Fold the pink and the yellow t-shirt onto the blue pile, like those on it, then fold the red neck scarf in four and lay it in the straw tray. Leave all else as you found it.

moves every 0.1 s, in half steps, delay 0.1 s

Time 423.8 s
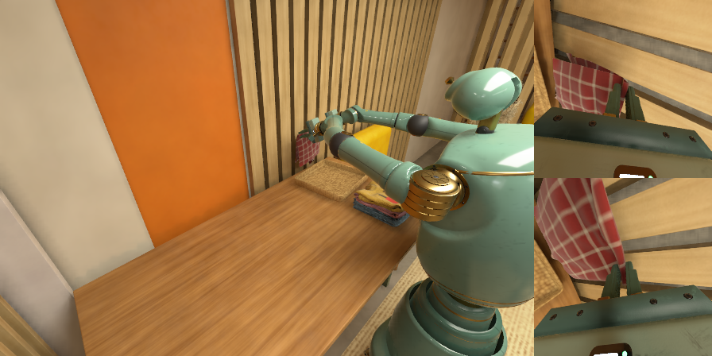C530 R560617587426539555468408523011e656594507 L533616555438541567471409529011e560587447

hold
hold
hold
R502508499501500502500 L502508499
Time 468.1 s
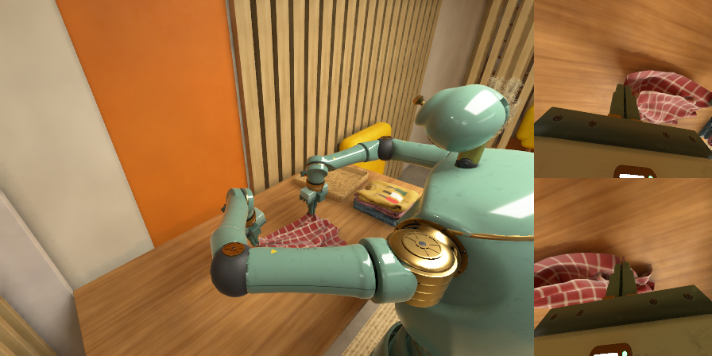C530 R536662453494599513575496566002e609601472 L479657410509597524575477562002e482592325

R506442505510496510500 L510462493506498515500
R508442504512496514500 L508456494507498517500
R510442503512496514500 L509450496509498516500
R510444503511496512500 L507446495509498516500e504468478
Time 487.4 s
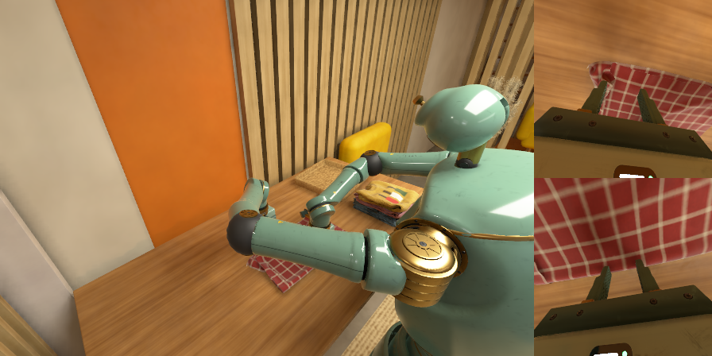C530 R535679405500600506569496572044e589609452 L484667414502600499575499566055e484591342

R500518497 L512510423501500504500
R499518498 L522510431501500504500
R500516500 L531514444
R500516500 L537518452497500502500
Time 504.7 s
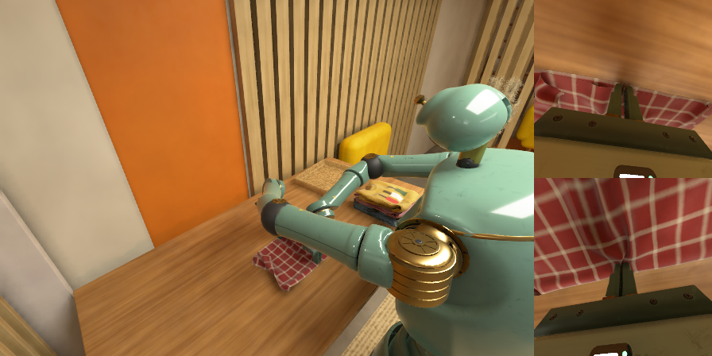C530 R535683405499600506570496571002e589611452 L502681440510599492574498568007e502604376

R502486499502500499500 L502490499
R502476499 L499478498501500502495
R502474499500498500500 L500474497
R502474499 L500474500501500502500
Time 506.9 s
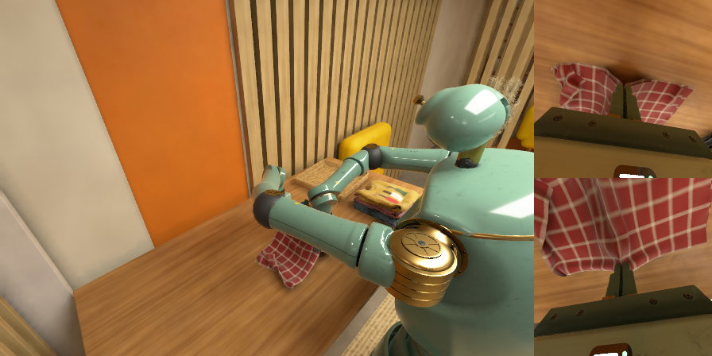C530 R535666405499600507569496572002e589600454 L502665439507600495574498567003e498592372

R500468497501500502500 L503468498501500502500
R500468500501498502500 L502470499501500502500
R501468502 L502470499501500502500
R501468502503500500500 L502468499501500502500
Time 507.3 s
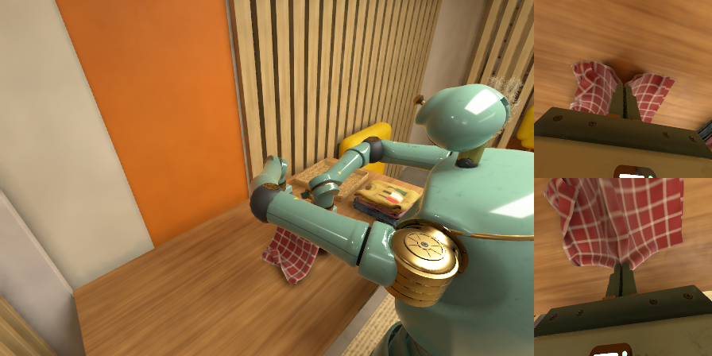C530 R535656405497600509568496573002e589593454 L502656439506600496574499567003e497586370

R501468502 L502470499501500502500
R502470499501498502500 L503472500501500502500
R500474500501498502500 L503474500501498502500
R500474500503498500500 L503470500
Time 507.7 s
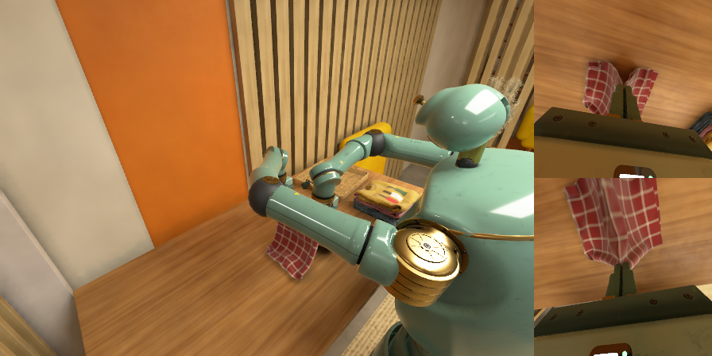C530 R535647405496599510568495573002e589587455 L502647439504600497574499568003e497581369

R502472499 L503470500502498499500
R501472502502498499500 L503472500
R502474503 L504472502
R505474504502498499500 L502472503502498499500
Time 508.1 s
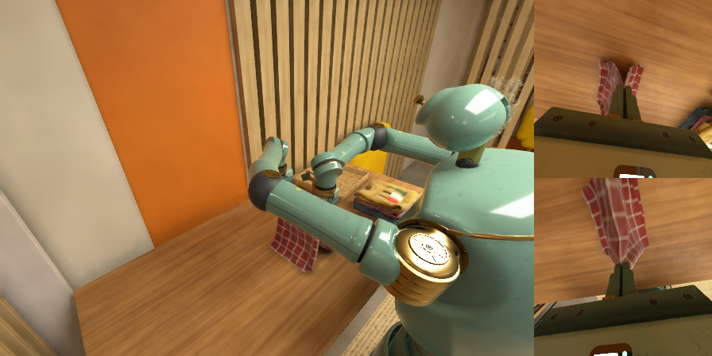C530 R535640406496599511567494574002e589583454 L503639439505600498573498569003e497578369

R503474505502498499500 L502472503
R503474505500498497500 L501472504502498499500
R503474505 L502474503
R506474505502498499500 L502474503502498499500
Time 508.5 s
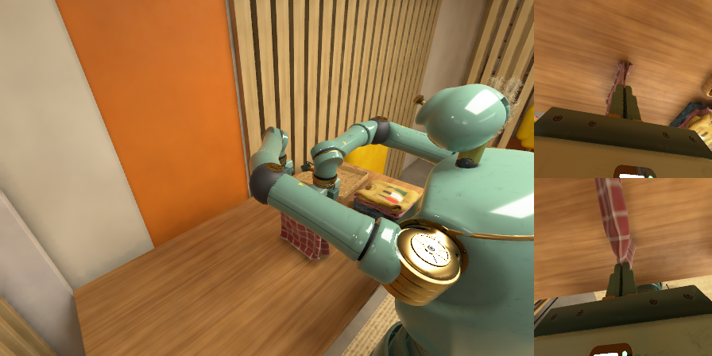C530 R536632407497599512566493575002e590577454 L503631440505600499572497569003e499573369

R507474507 L502476503
R507476507502498499500 L503476505500498500500
R507478507 L503478505500498500500
R503490505 L502490503
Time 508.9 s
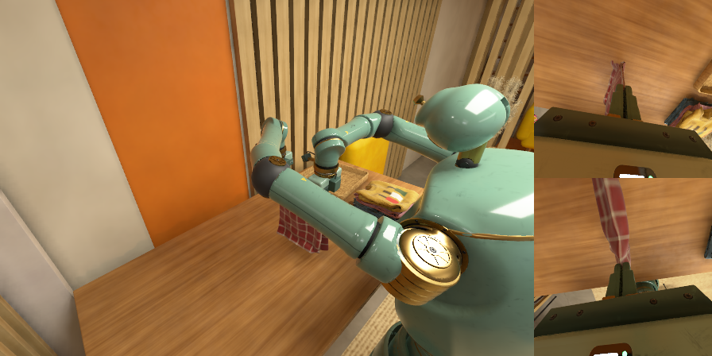C530 R537623409498599513565491576002e592570454 L503622442506600500571496571003e501569370

R501504502
hold
hold
hold
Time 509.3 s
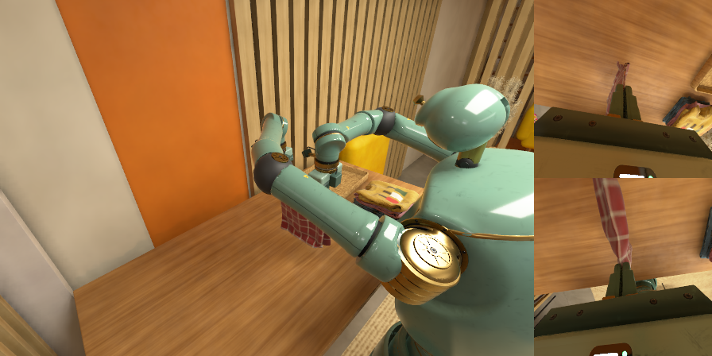C530 R537622409498599513565491576002e593570454 L503621442506600500571496571003e501568370

hold
hold
hold
hold
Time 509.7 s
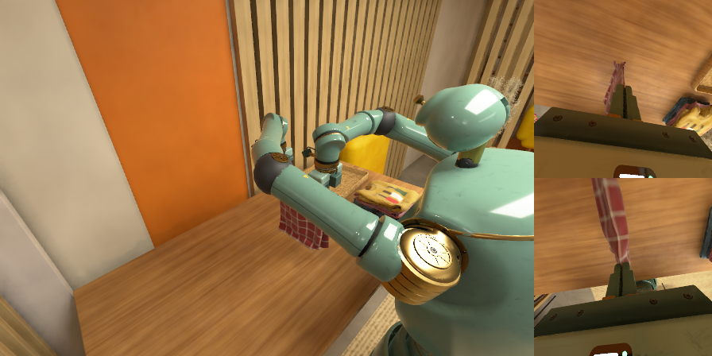C530 R537622409498599513565491576002e593570454 L503621442506600500571496571003e501568370

hold
hold
hold
hold
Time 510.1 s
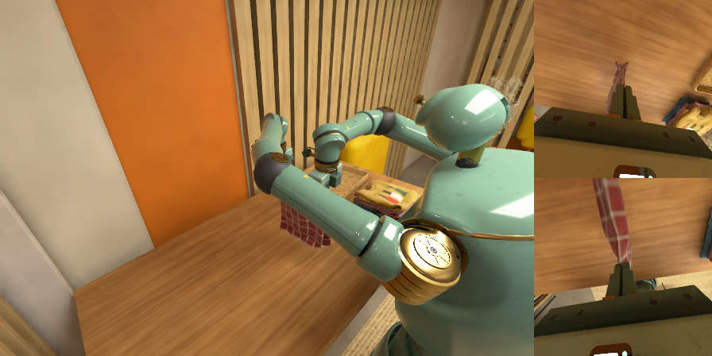C530 R537622409498599513565491576002e593570454 L503621442506600500571496571003e501568370

hold
hold
hold
hold
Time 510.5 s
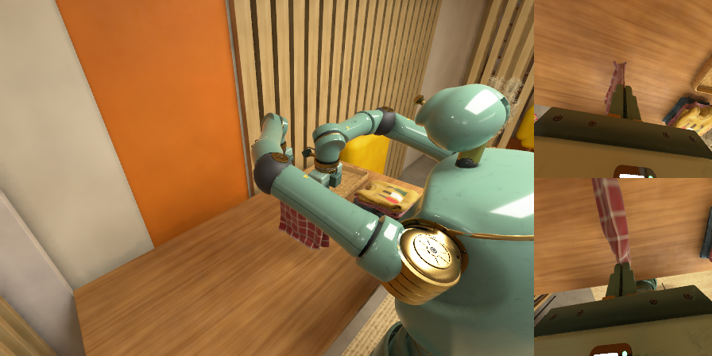C530 R537622409498599513565491576002e593570454 L503621442506600500571496571003e501568370

hold
hold
hold
hold
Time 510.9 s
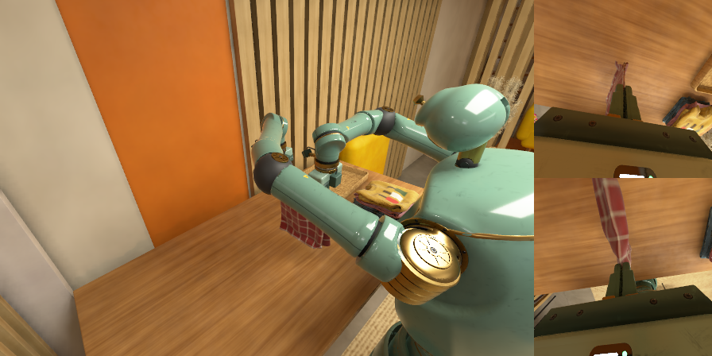C530 R537622409498599513565491576002e593570454 L503621442506600500571496571003e501568370

hold
hold
hold
hold
R508502521503488498500 L496504505506488498500
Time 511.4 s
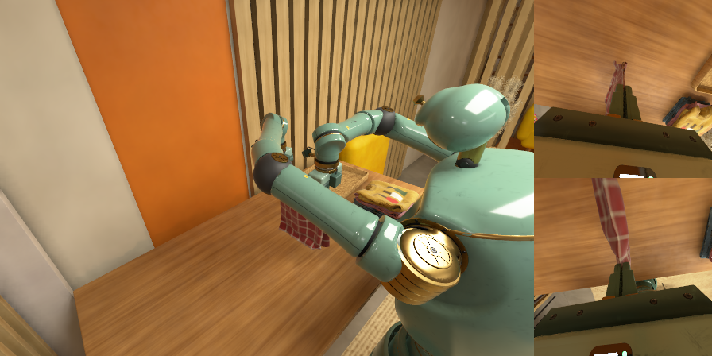C530 R537622409498599513565491576002e593570454 L503621442506600500571496571003e501568370

R515496541509476496500 L489498513511476495500
R518494549511474495500 L489496515511474495500
R516494550511474495500 L490496514511474495500
R513496550511474495500 L489496513512474496500
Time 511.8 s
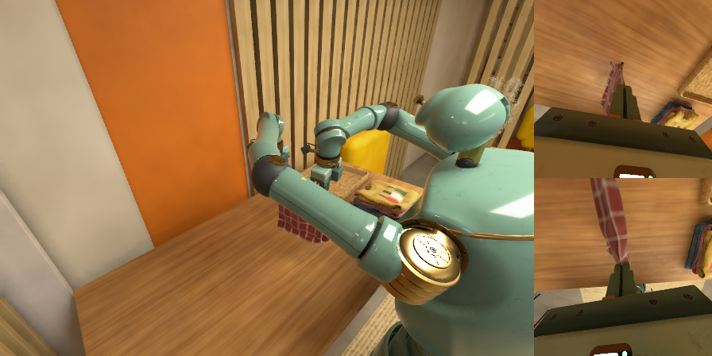C530 R540620417498598518553486583002e596566456 L501619444508599507560490579003e500569368

R510498549512474496500 L489496513512474496500
R510500549512474496500 L489498513511474495500
R509500547511474495500e520488511 L492500513511474495500
R506498547511474495500 L491500511512474496500
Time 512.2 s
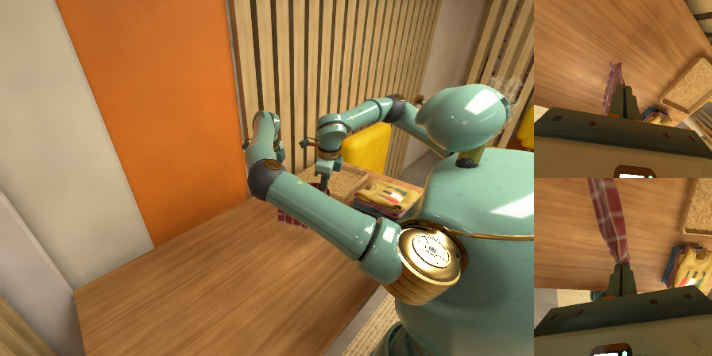C530 R542617428497597526535477591002e602561459 L499616447510598517542480589003e498570366

R504498547511476495500 L491500509512476496500
R504500547512474496500 L495500506511474495500
R504502547512474496500 L497500507511474495500
R501502546511474495500 L497504507511474495500
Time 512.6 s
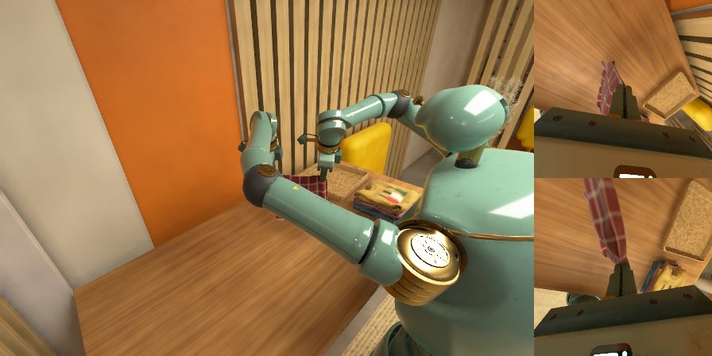C530 R543615441494594534513467594002e607557461 L497614449508595529520470593003e495573362

R498502543511474495500 L496504505512474496500
R495504541512474499500 L498506504509474499500
R495508541510474503500 L500506503508474501500
R492508545510474503500 L502506503510474503500
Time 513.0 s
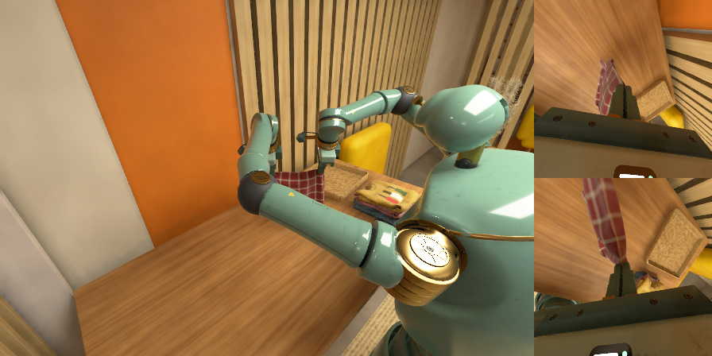C530 R543614450490591539495460592002e610556462 L496614450504593536503464593003e493574360

R490506544508474501500 L500506503510474503500
R488506543507474503500 L498506501507474503500
R488508545508472504500 L500506500507474503500
R488508545510472503500 L501506502508474501500
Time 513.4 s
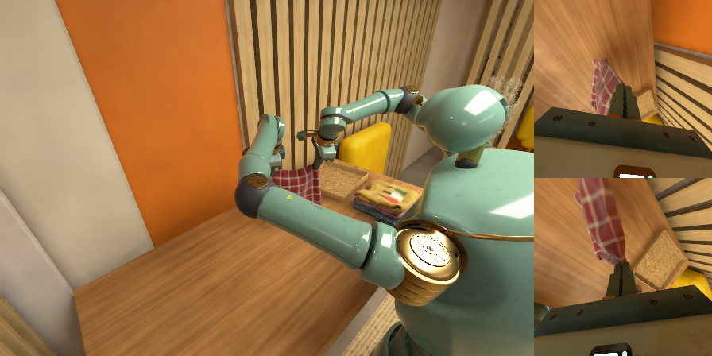C530 R540614462479588542475454585002e616557467 L496613450493590543483457589003e492574357

R487508544510474503500 L500506500510472503500
R485508540508474504500 L498508501508472504500e502488496
R485508540508472504500 L498508501507474503500e503492500
R486506539510472503500 L501506502508474501500e502496503
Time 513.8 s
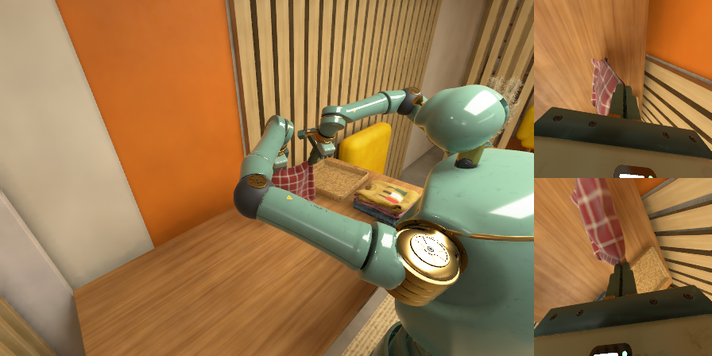C530 R536614470470586542462449577002e619559470 L496613450483587546468451581003e492573356

R487506536510474503500 L503508500510472503500
R486506532508474504500 L503508500508474504500
R486506529507474503500 L503508500507474503500
R489508525507478503500 L506510501507476503500
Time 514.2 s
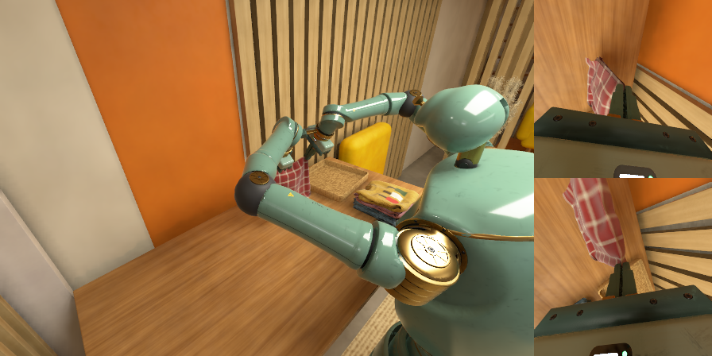C530 R532613480458582539446443562002e624563473 L496612451470584546452445568003e493572358

R489508523505482504500 L506510501505480504500
R489508520503482505500 L507508500503482505500
R489508520503482505500 L509508499503482505500
R489508520503482505500 L509508499503482505500
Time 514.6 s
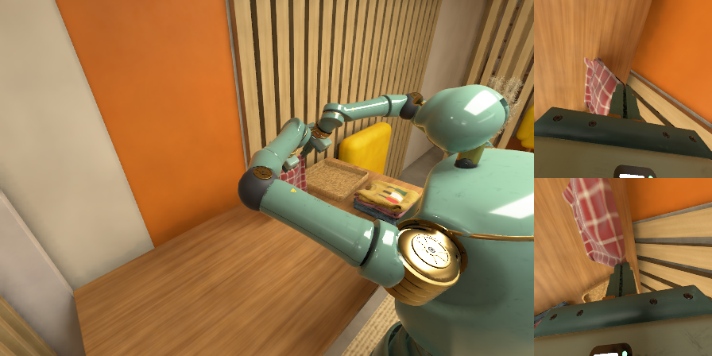C530 R529613485451580536440440552002e626565475 L497613451462581544444442559003e494571360

R488508518503482505500 L510510497503482505500
R489508515505482507500 L512508499503484505500
R491508511503482505500 L512508499503484505500
R495508506502490503500 L509508499
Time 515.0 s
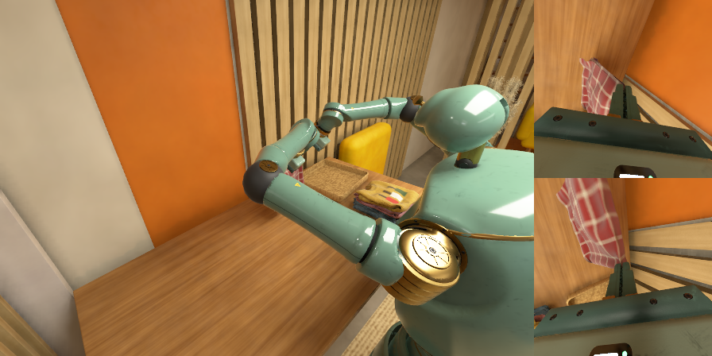C530 R526613489444577530436436542002e628569477 L499612451453578541439438550003e496569363

L504508499500496500500
hold
hold
hold
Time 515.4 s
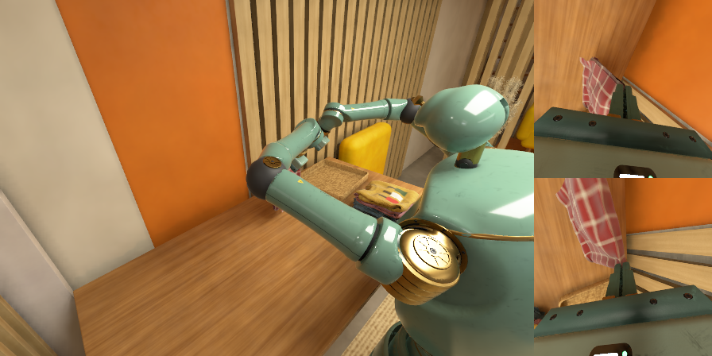C530 R526613490441576529435435539002e628570478 L500612450451578539437437546003e498568365

B501495498
R502508499 B503484494
B505472489
L506510505501500502500 B507460484
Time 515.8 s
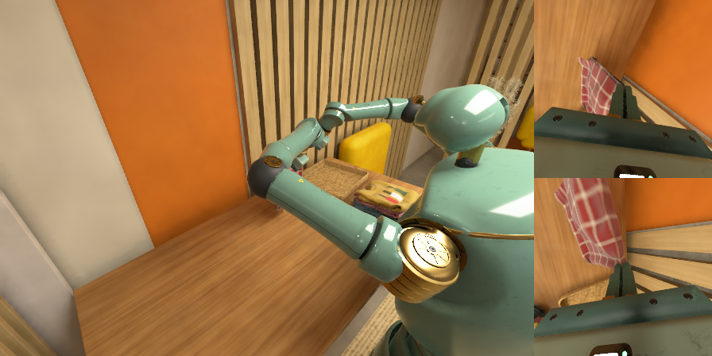C530 R528613492442576529435435539002e631569480 L503612453451578540438437546003e500568368

R505510504500498500500 B509451481
B510445478
B510442477
B511440477
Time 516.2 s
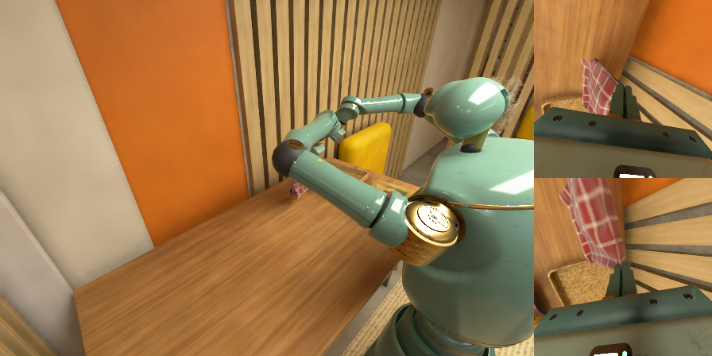C530 R554613518444576533437435543002e659570501 L526613481454577543441437550003e519568399

B510444478
B509450480
B508458483
B506468488
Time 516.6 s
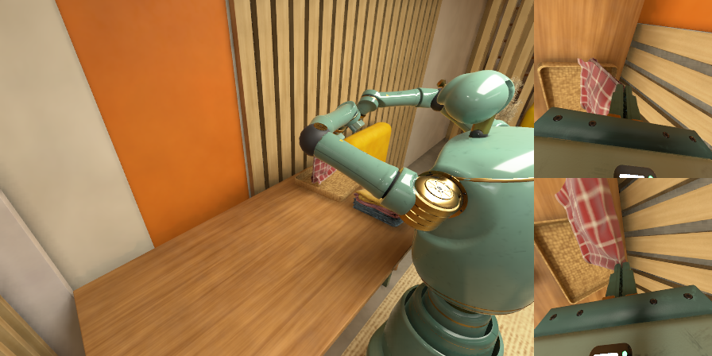C530 R581613542446576536440435547002e683570516 L550613506456577546445437554003e537568423

B503481493
hold
hold
hold
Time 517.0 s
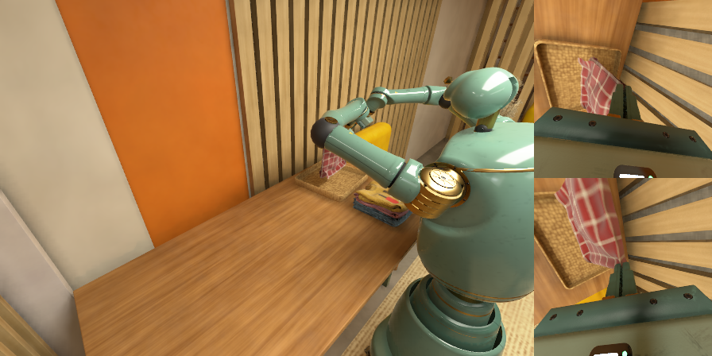C530 R589613548446576537441435548002e688570519 L557613513457577547446437555003e541568428

hold
hold
L500508497
hold
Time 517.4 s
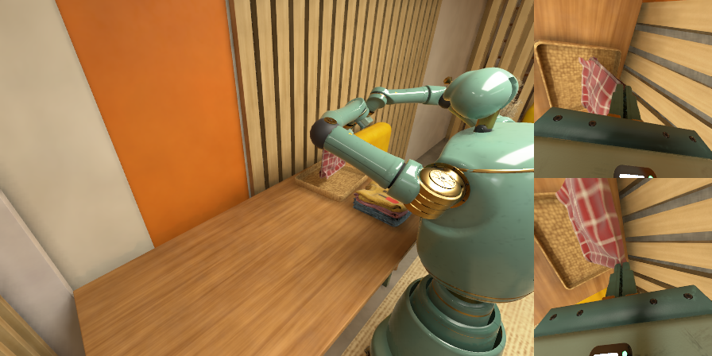C530 R588613548447576537441435548002e688570519 L557613513458577547446437555003e541568428

hold
hold
R502502499 L502502499
hold
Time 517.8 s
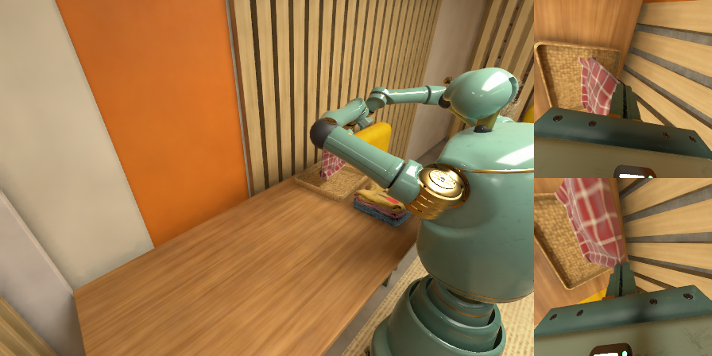C530 R588613547447576537441435548002e688569519 L557612512458577547446437555003e540568428

hold
hold
hold
hold
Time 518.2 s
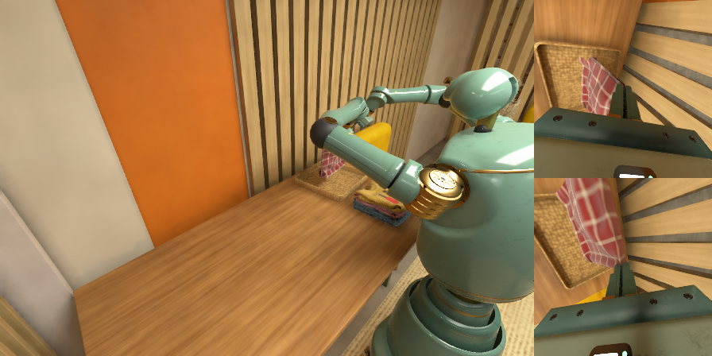C530 R588612547447576537441435548002e688569519 L557612512458577547446437555003e541568428

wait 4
R491510519503500505500 L489510520505500504500
R483512539509500509500 L482512540507500507500
R480516548509500509500 L479514547509500509500
R480516548509500509500 L481510546510500510500
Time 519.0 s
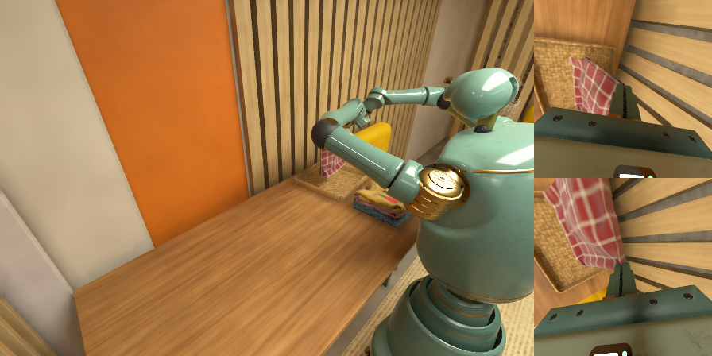C530 R585613553444573540444431546002e687571519 L554612518455574549448433553003e542569430

R482514544510500510500 L481510543510500510500
R483512542510500510500 L480512541510500510500
R482514540510500510500 L480514541511500509500
R481514538510502510500 L478514538510500507500
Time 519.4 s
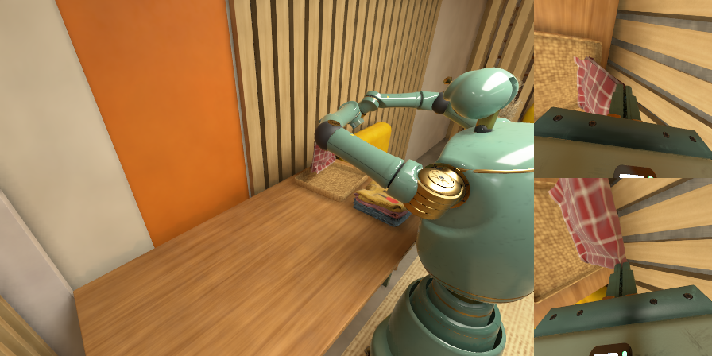C530 R581614563439566544448425541002e684576520 L549613528450568554453426548003e545572434

R480512534510502510500 L477514533509500509500
R483512532510500510500 L479514532510500510500
R482512530509500509500 L480512531509500509500
R481514528507500507500 L479512529507500507500
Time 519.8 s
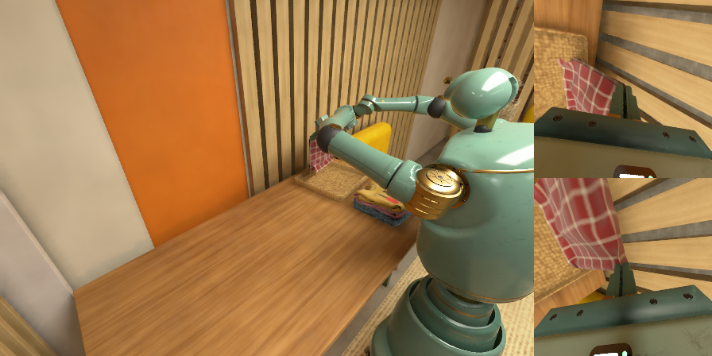C530 R576615571435558548454419536002e680580520 L544614536446561558457420543003e547576438

R480514527507500507500 L478512528507502507500
R480514527507500507500 L480514527507500507500
R481514526507500507500 L480514524507500507500
R481514526507500507500 L482514523507500507500
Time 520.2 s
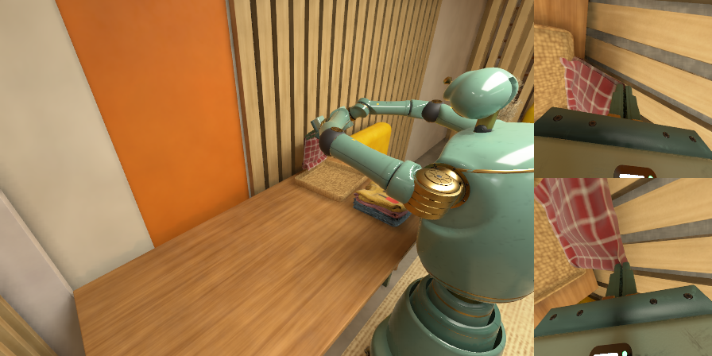C530 R571616579432552551459414532002e674585519 L539616543442554561462416539003e550581441

R481512526507500507500 L482514523507500507500
R483512524507500507500 L482514523507500507500
R482514523507500507500 L482512523507500507500
R482516523506502508500 L482514520507500507500
